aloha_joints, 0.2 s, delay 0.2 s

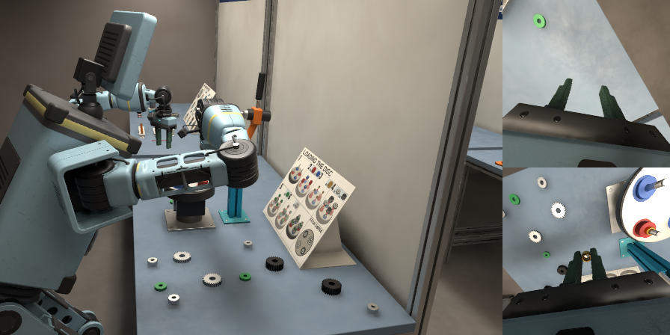R joints 129 32 -80 109 -76 102 -80, 442 -114 243, 0 0 -100, 36 93 0, 17. L joints 130 63 -93 90 -85 98 -135, 526 423 193, 0 0 -100, -30 95 0, 52. Torso joints 390. Base. Camera -208 -1250 719, 55 77 -32, 82 -56 6
[2.276, 1.097, -1.629, 1.568, -1.477, 1.705, -2.358, 0.47, 2.245, 0.554, -1.392, 1.901, -1.327, 1.781, -1.390, 0.15, 0.390, 0.000, 0.000, 0.000]

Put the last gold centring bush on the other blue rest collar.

[2.283, 1.097, -1.626, 1.568, -1.475, 1.711, -2.358, 0.47, 2.290, 0.310, -1.407, 1.801, -1.308, 1.746, -1.286, 0.00, 0.388, 0.000, 0.000, 0.000]
